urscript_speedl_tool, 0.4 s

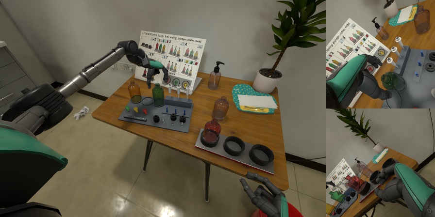R 236 485 158, -51 14 85, 86 0 51, 15, tips 15 32 124, 23 61 125, 6 62 125, -10 40 66, -22 39 60. L -50 408 591, 0 100 1, -82 1 -57, 78, tips 15 0 125, 24 -93 126, 6 -94 125, -10 -41 66, -21 -39 59. Base. Head 27 39. Camera 1303, -4 71 71, 100 5 0

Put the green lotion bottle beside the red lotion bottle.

speedl(in_tool([0.000, 0.000, 0.000, 0.00, 0.00, 0.00]), a=5) # right
rq_move(215) # right
set_thumb([0.000, 0.000, 0.000]) # right
set_index([0.000, 0.000, 0.000]) # right
set_middle([0.000, 0.000, 0.000]) # right
set_ring([0.000, 0.000, 0.000]) # right
set_little([0.000, 0.000, 0.000]) # right
speedl(in_tool([0.002, 0.007, 0.100, -0.01, 0.02, 0.00]), a=5) # left
rq_move(46) # left
set_thumb([0.000, 0.000, 0.000]) # left
set_index([0.000, 0.000, 0.000]) # left
set_middle([0.000, 0.000, 0.000]) # left
set_ring([0.000, 0.000, 0.000]) # left
set_little([0.000, 0.000, 0.000]) # left
set_base([0.000, 0.000, 0.000])
set_head([0.00, 0.00])
